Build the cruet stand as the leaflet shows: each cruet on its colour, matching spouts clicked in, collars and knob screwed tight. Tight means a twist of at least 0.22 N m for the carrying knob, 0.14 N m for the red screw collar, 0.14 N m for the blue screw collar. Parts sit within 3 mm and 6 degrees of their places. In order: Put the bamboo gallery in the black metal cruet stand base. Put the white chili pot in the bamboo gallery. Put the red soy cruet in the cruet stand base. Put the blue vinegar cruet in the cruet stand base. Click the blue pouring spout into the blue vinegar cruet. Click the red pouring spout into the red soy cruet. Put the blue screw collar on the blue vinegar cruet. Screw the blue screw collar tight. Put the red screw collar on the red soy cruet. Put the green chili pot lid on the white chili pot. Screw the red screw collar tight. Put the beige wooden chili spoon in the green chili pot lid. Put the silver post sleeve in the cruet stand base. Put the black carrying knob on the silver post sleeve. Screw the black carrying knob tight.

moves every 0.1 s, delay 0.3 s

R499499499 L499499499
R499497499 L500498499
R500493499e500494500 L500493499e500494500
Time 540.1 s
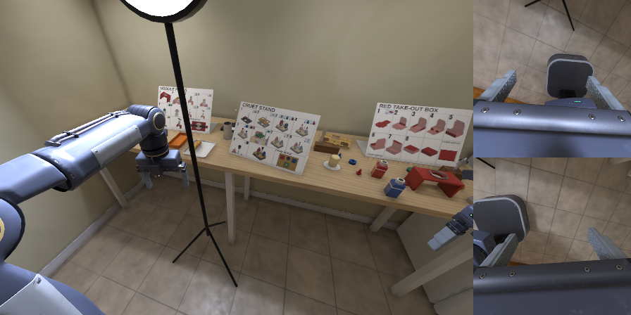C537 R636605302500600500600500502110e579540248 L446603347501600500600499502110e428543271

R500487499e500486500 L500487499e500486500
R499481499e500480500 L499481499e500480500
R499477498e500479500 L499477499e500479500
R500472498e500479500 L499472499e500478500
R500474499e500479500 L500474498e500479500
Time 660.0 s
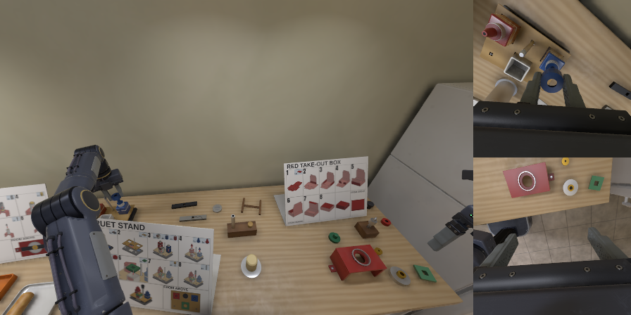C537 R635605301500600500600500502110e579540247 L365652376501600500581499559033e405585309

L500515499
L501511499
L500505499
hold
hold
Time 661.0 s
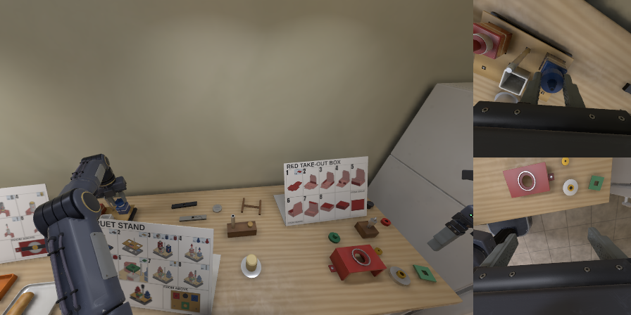C537 R635605302500600500600500502110e579540248 L365662376500600501591500541032e404587310

L500502498499554500500
L500502498499553501500
L500502497499552501500e493503496
L500502497499554501500
L499502498499553501500
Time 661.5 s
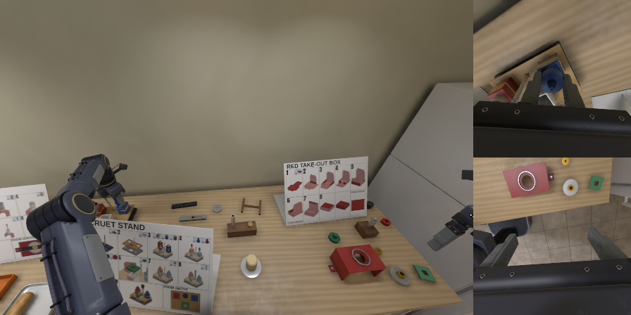C537 R635605302500600500600500502110e579540248 L365662377500600500585500447032e402588308

L499502498499553501500
L499502498499553501500
L499502498499553501500
L499502498499553501500
L499502498499552500500
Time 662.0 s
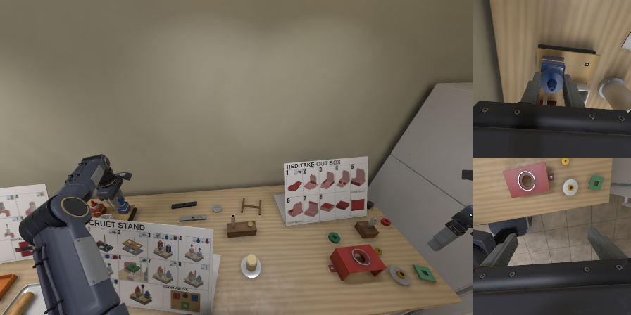C537 R635605302500600500600500502110e579540248 L366663376500600500504500400032e399589306

L499502498499550500515
L499502499500531501500
hold
hold
L500499498500497500500
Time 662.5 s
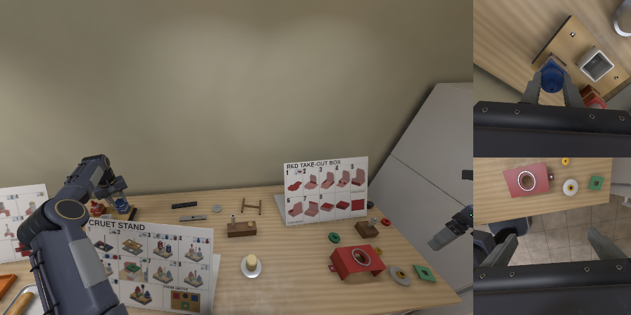C537 R635605302500600500600500502110e579540248 L366663376499600499422498437032e397591306

L500498498500479500500
L500498499501459500500
L500498500501449500500
L501499499501447500500
L501499499501447500500
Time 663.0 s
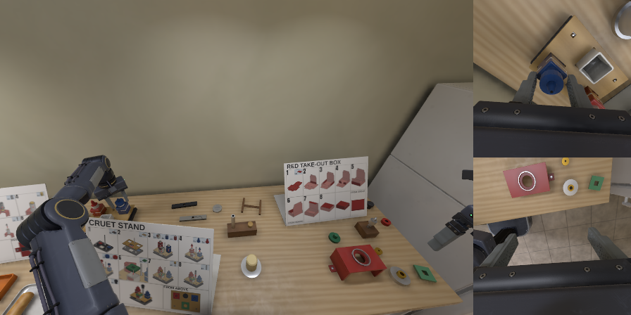C537 R636605301500600500600500502110e579540247 L366663376499600499435498424047e397591305

L500499499500447500500
L500499500500449500500
L501500500501448500500
L500499499501447500500
L500499498501447500500
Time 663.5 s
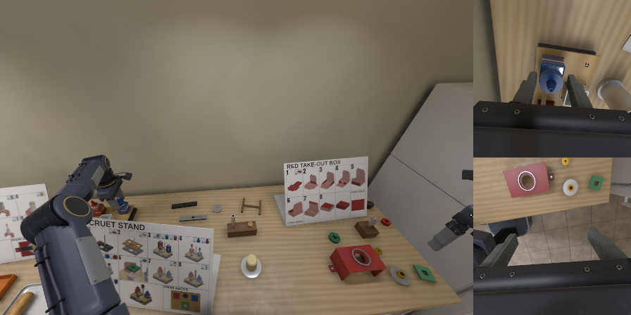C537 R635605301500600500600500502110e579540247 L365663376499600499527499404047e399589307

L500499499500448500500
L500499499500449500500
L500500499501448500500
L500500499501449500500e501500501
L501499499501448500500
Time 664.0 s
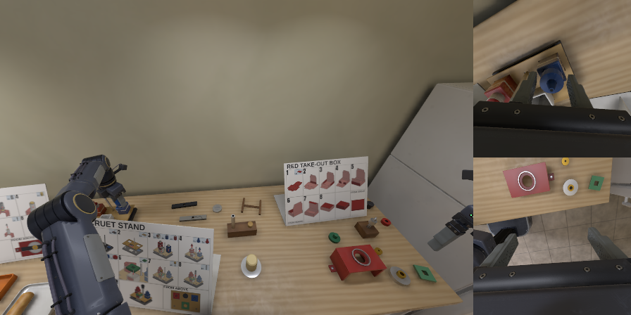C537 R635605301500600500600500502110e579540247 L365663376500600500598500479047e402588309

L500499498500448500500
L500499499500449500500
L500499499501448500500
L500499498501448500500
L500499498501447500500
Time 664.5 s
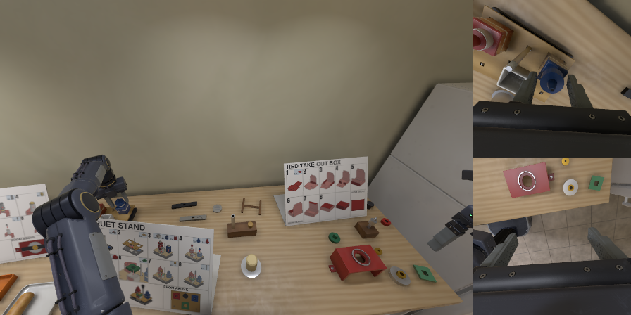C537 R635605301500600500600500502110e579540247 L365664376499600500572500569047e404588310

L500499499501448500500
L500499499501449500500
L501499499501449500500
L501499499501448500500
L500499499501448500500
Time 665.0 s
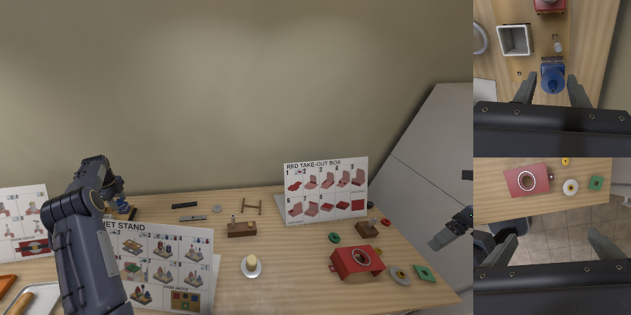C537 R635605301500600500600500502110e579540247 L365663376498600501483499598047e407587311

L500499499501449500500
L500499499500448500500
L501499499500451500500
L501500499501469500500
hold
